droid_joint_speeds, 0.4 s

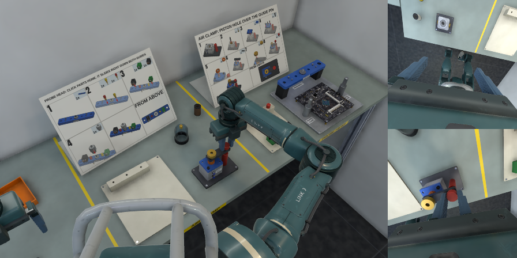R joints 86 77 -86 87 -91 90 -163, 439 -492 969, 0 0 -100, -11 -99 0, 24. L joints 125 39 -88 108 -56 104 -106, 354 138 1202, 0 0 -100, 0 -100 0, 110. Torso joints 407. Base. Camera -74 -2 1860, 54 -37 -76, -57 -82 0

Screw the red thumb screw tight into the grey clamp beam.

[-0.07, 0.00, 0.08, 0.01, -0.02, 0.01, 1.82, 1.00, 0.00, 0.00, 0.00, 0.00, 0.00, 0.00, 0.00, 0.00, 0.000, 0.000, 0.000, 0.000]
